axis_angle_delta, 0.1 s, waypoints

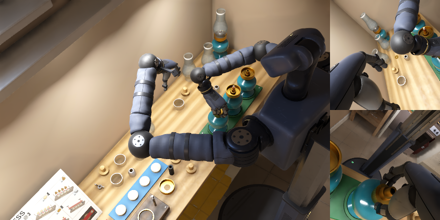R 394 -33 155, 0 0 -100, -100 -6 0, 36, tips 15 22 124, 23 72 125, 6 74 125, -10 40 62, -20 39 56. L 538 112 392, 0 0 -100, -29 96 0, 80, tips 15 1 124, 24 -93 125, 7 -94 125, -10 -41 66, -21 -39 60. Base. Camera -246 708 1479, 50 -34 -79, -68 -73 -11

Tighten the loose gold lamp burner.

right position: 0.0 0.0 -1.0; rotation: 0.00 -0.01 -1.00 26.6; gripper: 2.2; thumb: 0.3 3.0 -1.0; index: -0.2 -1.4 -0.3; middle: -0.1 -1.5 -0.5; ring: 0.0 0.0 -0.4; little: 0.0 0.1 -0.3
left position: 0.0 0.1 0.0; gripper: 7.9; thumb: 0.0 -0.1 0.0; index: 0.0 0.0 0.0; middle: 0.0 0.0 0.0; ring: 0.0 0.0 0.0; little: 0.0 0.0 0.0
base: 0.0 0.0 0.0
